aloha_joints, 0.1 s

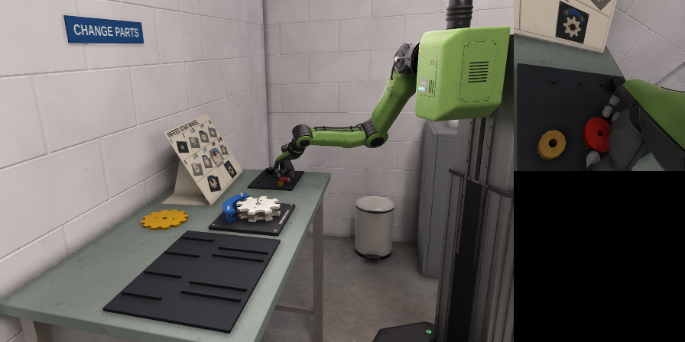R joints 1 35 98 -87 73, 441 -452 12, 0 0 -100, 34 -94 0, 36, tips 15 12 112, 15 83 113, 6 43 75, -10 40 66. Torso joints 785. Base. Camera 798 1038 512, -16 -95 -29, -98 18 -5
[0.025, 0.614, 1.712, -1.523, 1.273, 0.38, 0.015, 0.012, 0.112, 0.015, 0.083, 0.113, 0.006, 0.043, 0.075, -0.010, 0.040, 0.066, 0.785, 0.000, 0.000, 0.000]

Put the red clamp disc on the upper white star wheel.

[0.020, 0.615, 1.710, -1.513, 1.275, 0.38, 0.015, 0.012, 0.113, 0.015, 0.083, 0.113, 0.006, 0.043, 0.075, -0.010, 0.041, 0.066, 0.785, 0.000, 0.000, 0.000]
